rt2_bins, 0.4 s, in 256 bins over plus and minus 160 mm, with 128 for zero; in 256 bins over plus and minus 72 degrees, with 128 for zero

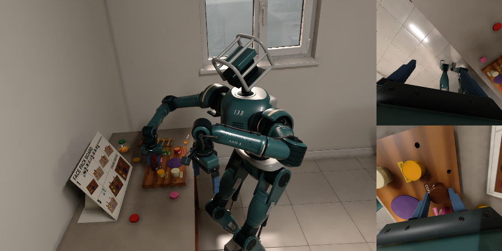R 436 -304 62, 0 -1 -100, 85 -53 1, 45. L 470 299 351, 0 0 -100, 0 -100 0, 110. Base. Camera 892 992 1017, -42 -77 -47, -85 51 -9

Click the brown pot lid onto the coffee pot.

0 128 127 122 128 128 128 173 128 128 128 128 128 128 0 128 128 128
